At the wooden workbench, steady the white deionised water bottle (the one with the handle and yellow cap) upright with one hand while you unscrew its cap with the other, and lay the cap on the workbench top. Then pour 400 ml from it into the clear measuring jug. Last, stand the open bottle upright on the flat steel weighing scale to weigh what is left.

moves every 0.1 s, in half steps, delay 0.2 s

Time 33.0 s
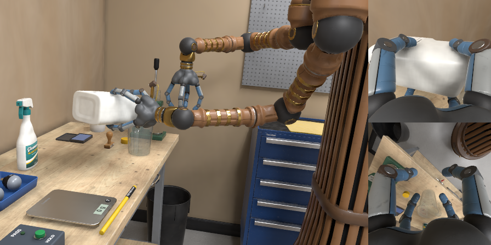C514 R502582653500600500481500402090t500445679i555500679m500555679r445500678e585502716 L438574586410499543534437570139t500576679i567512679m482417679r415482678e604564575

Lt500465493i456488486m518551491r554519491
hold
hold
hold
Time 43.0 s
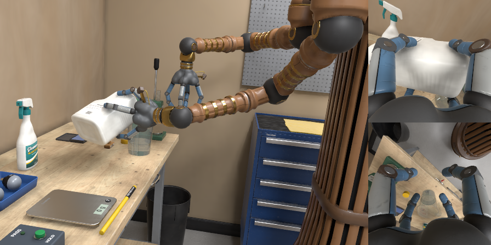C514 R502582653500600500481500402090t500445679i555500679m500555679r445500678e585502716 L437579582412510546507406534138t500575679i567513678m483417678r417480678e593546588

hold
hold
L502494496500500504500
hold
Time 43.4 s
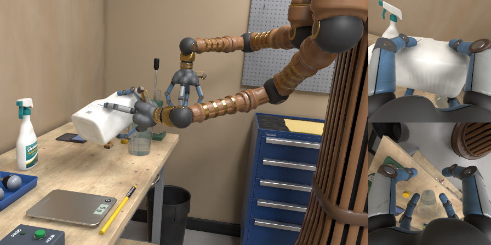C514 R502582653500600500481500402090t500445679i555500679m500555679r445500678e585502716 L437579582412511545507407535138t500575679i567513678m483417678r417480678e593546588

hold
L502496499
hold
hold
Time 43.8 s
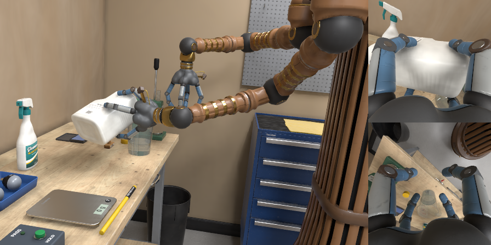C514 R502582653500600500481500402090t500445679i555500679m500555679r445500678e585502716 L437579582412510545507406535138t500575679i567513678m483417678r417480678e593547588

hold
hold
hold
hold
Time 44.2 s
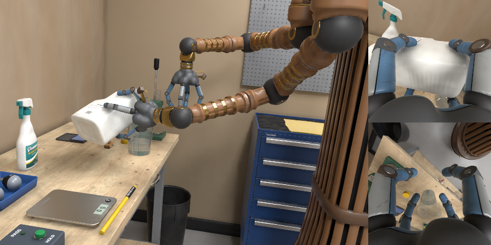C514 R502582653500600500481500402090t500445679i555500679m500555679r445500678e585502716 L437579582412510545507406535138t500575679i567513678m483417678r417480678e593547588

hold
hold
hold
hold
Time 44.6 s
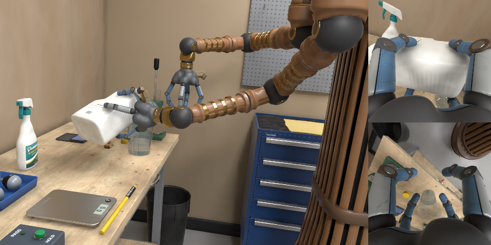C514 R502582653500600500481500402090t500445679i555500679m500555679r445500678e585502716 L437579582411510545507406535138t500575679i567513678m483417678r417480678e593547588

hold
hold
hold
hold
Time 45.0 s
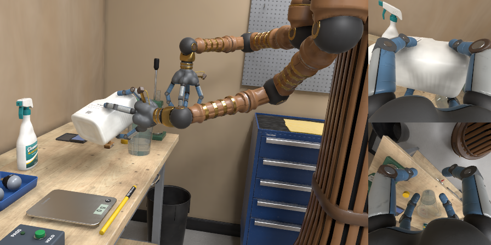C514 R502582653500600500481500402090t500445679i555500679m500555679r445500678e585502716 L437579582412510545507406535138t500575679i567513678m483417678r417480678e593547588

hold
hold
hold
hold
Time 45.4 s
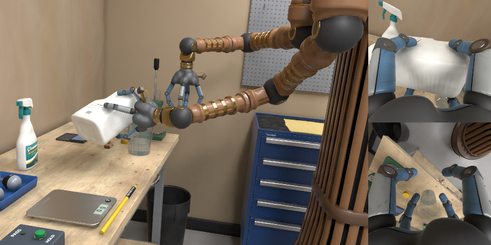C514 R502582653500600500481500402090t500445679i555500679m500555679r445500678e585502716 L437579582411510545507406535138t500575679i567513678m483417678r417480678e593547588

hold
L501496494506500499500
L500496493512500493500
L499498491518500487500
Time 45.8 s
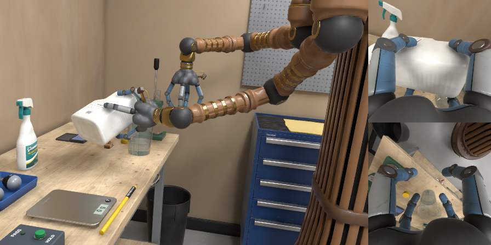C514 R502582653500600500481500402090t500445679i555500679m500555679r445500678e585502716 L437579582412510546507406534138t500575679i567513678m483417678r417480678e593546589

L498500492523500484500
L496500490526500482500
L496500490528500481500e450452514
L496500486528500481500e446452512
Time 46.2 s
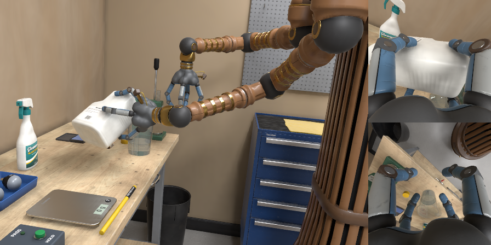C514 R502582653500600500481500402090t500445679i555500679m500555679r445500678e585502716 L436580581413514547495402519138t500575679i566513678m483417678r417479678e586539592

L494498483528500481500e447462505
L493500474527500479500e445472499
L492498465527500479500t500465493i455486487m517551491e442474493
L490498452530498479500e436478488
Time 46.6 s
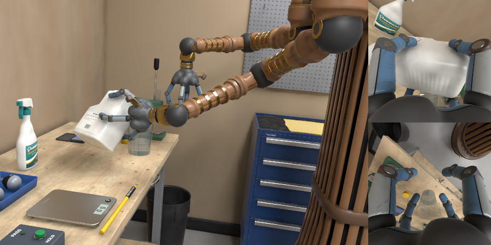C514 R502582653500600500481500402090t500445679i555500679m500555679r445500678e585502716 L435581578416518550478403497138t500575679i566514678m483417678r417479678e575529594

L487496437530498479500e427482481
L485496418528496481500e418486473
L483494403529494482500i455484486m516551491r552523491e413490465
L482494394529494482500e406494454
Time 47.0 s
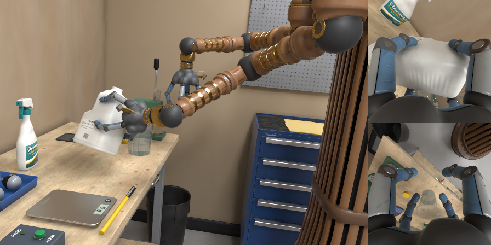C514 R502582653500600500481500402090t500445679i555500679m500555679r445500678e585502716 L432582567418521553461411476137t500575679i566514678m484417678r418479677e560524590

L481494392527496483500e406496447
L482494391524494485500e412498444
L488494392522494486500e421500443
L494496391517492490500e431508441
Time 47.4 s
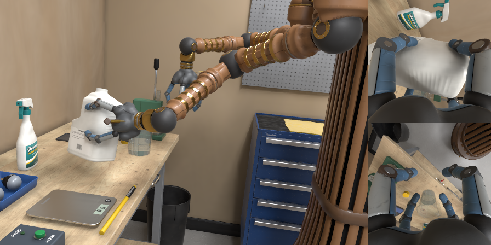C514 R502582653500600500481500402090t500445679i555500679m500555679r445500678e585502717 L427582544419522554450425457137t500575679i566515678m484418678r418479677e540523580

L499498391510492494500i455482486m515551491r552525491e441514442
L503500390506492499500e448520443
L504500392503490501500
L506500391503490501500
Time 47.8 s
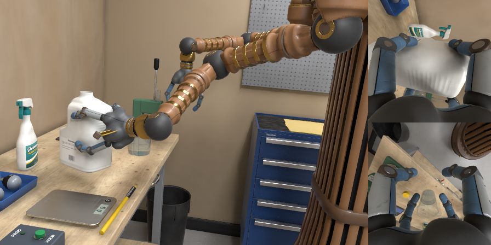C514 R502582653500600500481500402090t500445679i555500679m500555679r445500678e585502717 L425582521418523552448434446137t500575679i566515678m484418678r418479677e527526567

L507498393501490502500i455481487
L507500393501490502500
L506504395501490502500i455480487m514550492r551526492
L507518409501492502500
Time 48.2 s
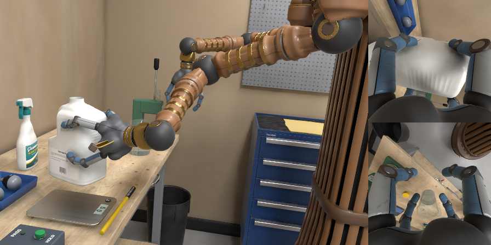C514 R502582653500600500481500402090t500445679i555500679m500555679r445500678e585502717 L426583498414523546451434442137t500575679i566515678m484418678r418479677e518530555

L505534429501492502500
R503498498 L505544459
L503546486i455479486r552527491
L503540498
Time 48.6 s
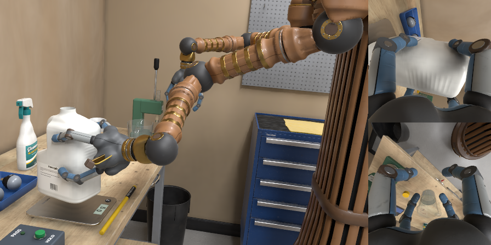C514 R502582653500600500481500402090t500445679i555500679m500555679r445500678e585502717 L426589479412523541455434440137t500575679i566515678m484418678r418479677e513536544

L503526498
L503512498
L503506498
L502504499i456478486r552528491
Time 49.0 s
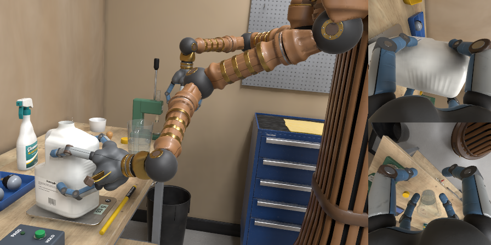C514 R503582653500600500481500402090t500445679i555500679m500555679r445500678e585502717 L426596479412522541455434439137t500575679i566515678m483418678r418479677e514539542

hold
L501498497501500502500
hold
hold
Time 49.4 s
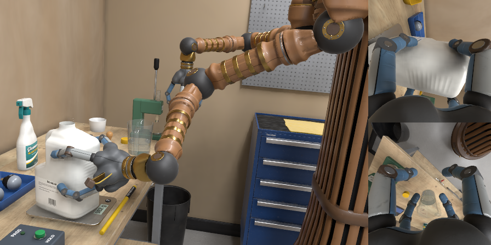C514 R503582653500600500481500402090t500445679i555500679m500555679r445500678e585502717 L426596479411521541456434439137t500575679i566515678m483418678r418479677e514539541

hold
L502498499
L503496498501500502500i456477487r552529491
hold
